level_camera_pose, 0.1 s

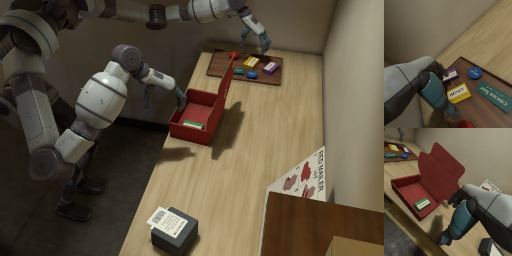R -89 949 1173, 0 100 0, 100 0 3, 101, tips 22 -2 154, 30 118 155, 6 119 155. L 333 1071 1800, 0 100 0, -88 0 47, 100, tips 22 2 154, 30 -118 155, 6 -118 155. Base. Camera 1979, 1 67 74, 100 -2 0
R478737543500600500600500503101t500500500i500500500m500500500 L583768700500600500412500547100t500500500i500500500m500500500 B500500500

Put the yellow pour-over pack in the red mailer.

L584770700500600500412500548100t500499500i500501500m500501500
